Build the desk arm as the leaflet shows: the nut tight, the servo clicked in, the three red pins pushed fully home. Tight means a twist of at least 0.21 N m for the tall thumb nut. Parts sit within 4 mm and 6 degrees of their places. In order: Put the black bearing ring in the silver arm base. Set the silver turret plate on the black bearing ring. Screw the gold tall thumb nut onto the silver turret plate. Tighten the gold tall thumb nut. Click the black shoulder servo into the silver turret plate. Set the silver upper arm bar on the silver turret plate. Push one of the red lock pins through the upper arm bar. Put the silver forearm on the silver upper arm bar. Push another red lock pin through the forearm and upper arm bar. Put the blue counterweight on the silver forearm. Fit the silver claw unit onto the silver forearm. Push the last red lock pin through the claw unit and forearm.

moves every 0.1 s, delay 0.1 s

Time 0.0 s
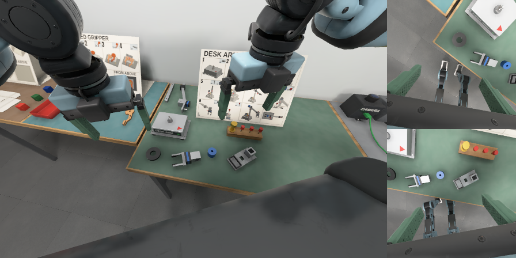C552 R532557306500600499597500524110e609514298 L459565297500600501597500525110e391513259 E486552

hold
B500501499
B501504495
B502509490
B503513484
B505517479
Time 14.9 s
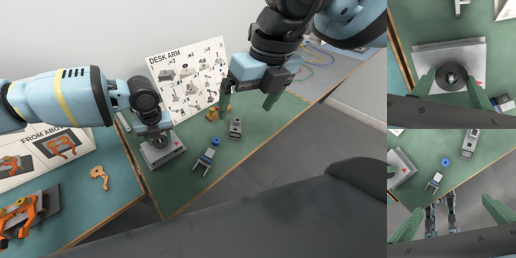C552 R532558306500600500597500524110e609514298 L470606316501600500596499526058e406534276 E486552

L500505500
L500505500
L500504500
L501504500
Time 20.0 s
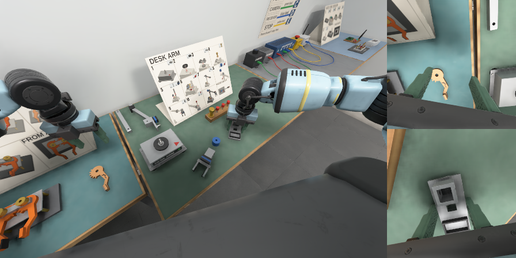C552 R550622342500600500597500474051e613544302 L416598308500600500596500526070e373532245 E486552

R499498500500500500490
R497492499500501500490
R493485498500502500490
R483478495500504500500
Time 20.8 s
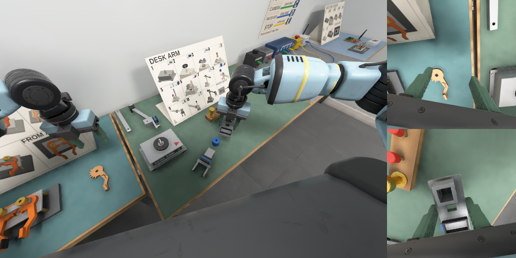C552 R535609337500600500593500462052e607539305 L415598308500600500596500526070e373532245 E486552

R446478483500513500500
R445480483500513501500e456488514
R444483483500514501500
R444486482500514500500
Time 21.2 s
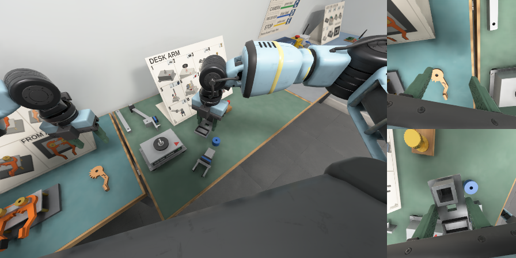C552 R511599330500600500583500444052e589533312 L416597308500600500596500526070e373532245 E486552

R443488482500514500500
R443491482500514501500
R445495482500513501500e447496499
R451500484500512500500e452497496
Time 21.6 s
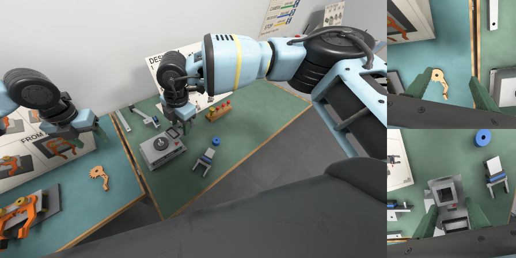C552 R486595321500600500569500428052e566531315 L416597308500600500596500526070e374532245 E486552

R460503487500510500500
R473506492500507500500
R484506496500504501500
R494504498
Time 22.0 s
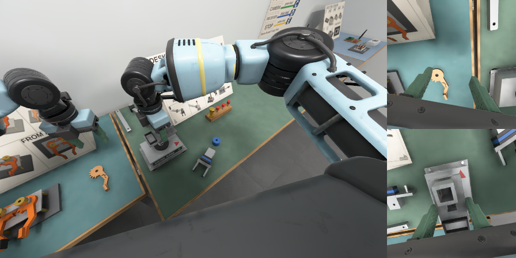C552 R471597316501600500559500419052e549531313 L416597308500600500596500526070e374532245 E486552

hold
hold
R500500500
R499501498
R498503497500501501500
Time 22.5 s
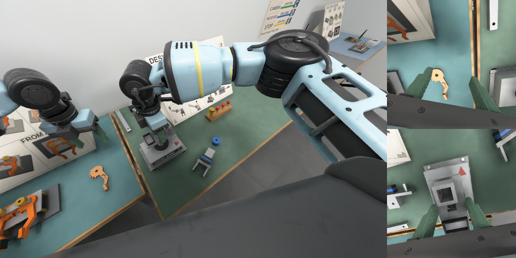C552 R470598316500600500558500419052e547532313 L416597308500600500596500526070e373532245 E486552

R499504498
R500505500
R500505500
R500505500
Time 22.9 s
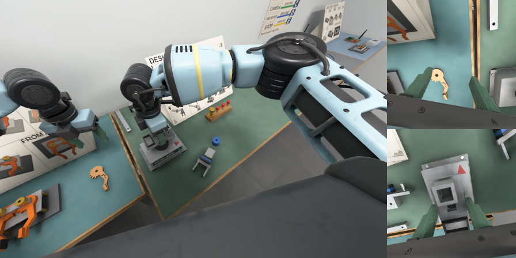C552 R470599315499600500558500418052e547533313 L416597308500600500596500526070e373532245 E486552

R500505500
R500505500
R500505500
R500505500
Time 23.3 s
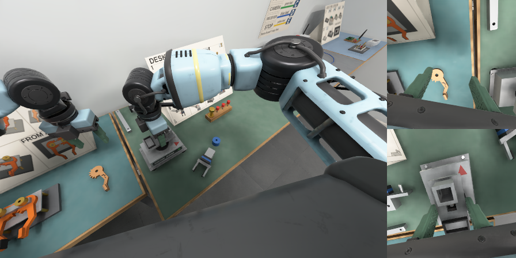C552 R470602315499600500558500418052e547535313 L416597308500600500596500526070e373532245 E486552

R500505500
R500505500
R500505500500500499500
R500505500
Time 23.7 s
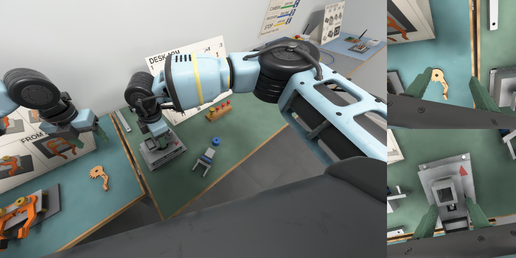C552 R470604315499600500558500418052e547536313 L416597308500600500596500526070e373532245 E486552

R500505500
R500505500
R500505500
R500504500
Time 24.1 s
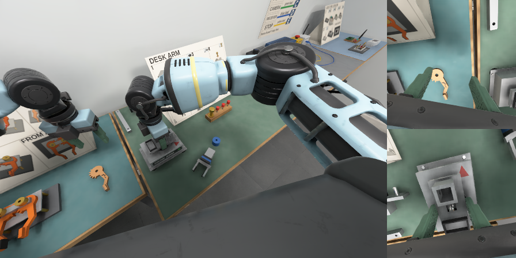C552 R470607315500600500558500418052e546537313 L416597308500600500596500526070e373532245 E486552

R500503500
R500502500
R500500500500500500500
hold
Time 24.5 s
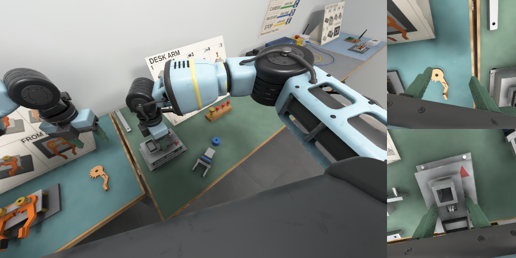C552 R469608316500600500558500418052e546538313 L416597308500600500596500526070e373532245 E486552

hold
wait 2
R500500500500500500513
hold
hold
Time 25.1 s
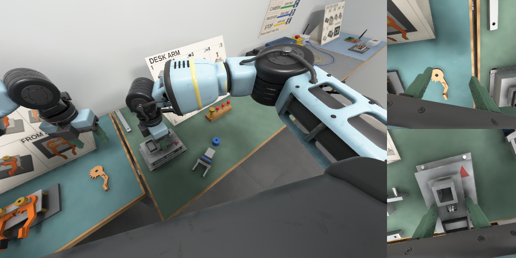C552 R470608315500600500558500418052e546538313 L416597308500600500596500526070e373532245 E486552

hold
hold
R500495500
R501488501
R506483505500497500500
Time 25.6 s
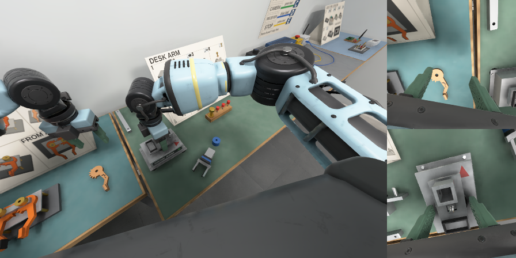C552 R470607315500600500558500418065e546537313 L416597308500600500596500526070e373532245 E486552

R512482510500494500500
R523485519500489500500
R534490528500484499500
R541492536500480500500
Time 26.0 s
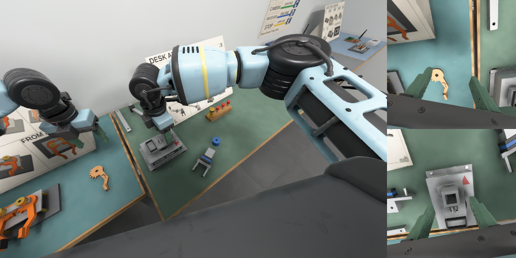C552 R475600320500600500565500424065e552534314 L416597308500600500596500526070e374532245 E486552

R545492539500478500500
R548493540500477500500
R548493540500477500500
R548493541500477499500e531497497
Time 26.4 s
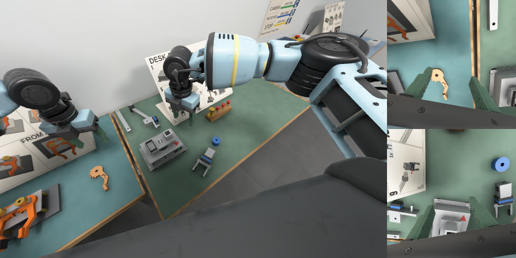C552 R494596337500600500586500449065e569534315 L416597308500600500596500526070e373532245 E486552

R548493540500477499500
R544496536500479500500
R537501531500481500500
R526504522500486499500
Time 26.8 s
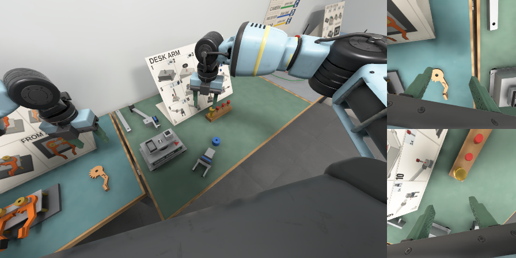C552 R515593354500600500598500480065e582534314 L416597308500600500596500526070e373532245 E486552

R516506514500492499500
R508505507
R503502502500499500500
R500500500
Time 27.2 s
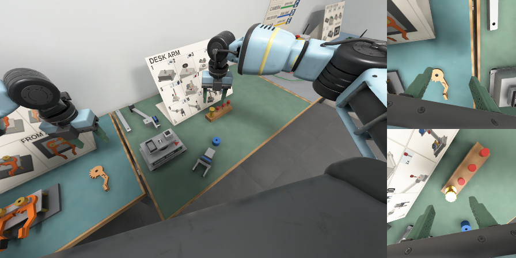C552 R523595361500600500600500494065e584536313 L416597308500600500596500526070e373532245 E486552

hold
R499500500500500500477
R499506500
R499514500
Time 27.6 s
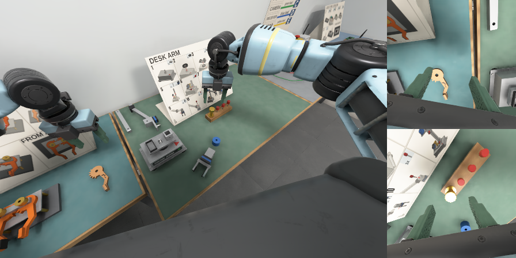C552 R523595361500600500600500495057e584536313 L416597308500600500596500526070e373532245 E486552

R499522500501500500500
R499526501
R500523500
R500515500
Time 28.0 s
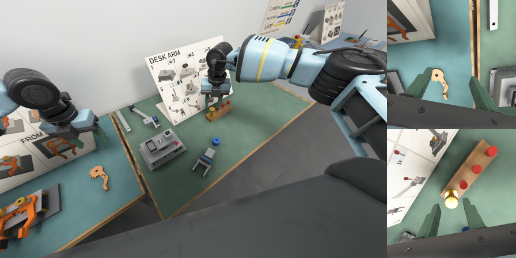C552 R523604361500600501600500495042e584540314 L416597308500600500596500526070e373532245 E486552

R499507500
hold
hold
R500500500500500500460
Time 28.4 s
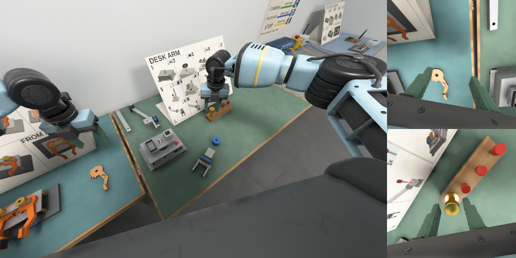C552 R523608361500600501600500495042e584542314 L416597308500600500596500526070e373532245 E486552

R500500500500500500460
R500500500500500500460
R500500500500500500472
R500499500
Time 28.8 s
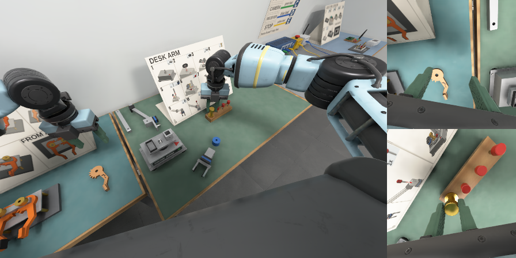C552 R523608361500600501600500495025e584542314 L416597308500600500596500526070e373532245 E486552

R500495500
R500488500
R499484500
R498484498500499500500
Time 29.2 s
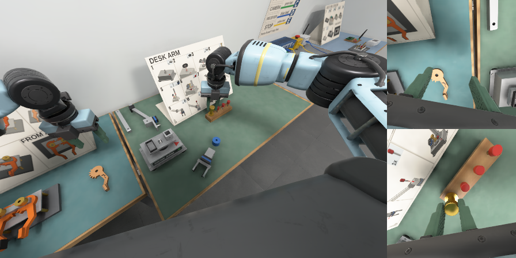C552 R523605361500600501600500495025e584541314 L416597308500600500596500526070e373532245 E486552

R492486493500494500500e498490500
R485487487500488500500e494490501
R475487479500481500500e491491501
R466487471500476500500
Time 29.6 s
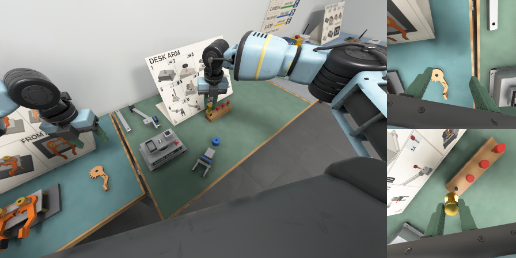C552 R518599357500600501600500508025e583537314 L416597308500600500596500526070e373532245 E486552

R460486466500472499500
R457485464499469499500
R457485463499468500500
R457485463500468500500
